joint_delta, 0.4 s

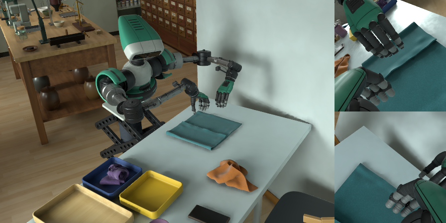R joints 101 26 -82 104 96 -62 -14, 442 92 115, 1 -1 -100, -1 100 -1, 46, tips 15 17 124, 21 77 125, 4 77 125, -12 78 122, -28 80 110. L joints 88 68 -66 98 119 -79 -62, 505 243 109, 0 -4 -100, -1 100 -4, 46, tips 15 -17 125, 21 -77 126, 4 -77 126, -13 -78 122, -28 -80 109. Torso joints 139. Base. Camera 1496 -1370 1075, -58 66 -47, 77 63 -6

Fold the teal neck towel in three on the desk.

R500490477581444520604499t500500500i500500500m500501500r500500500l500500500 L526399477340488476441500t500501500i500499500m500499500r500499500l500499500 T501 B500500500
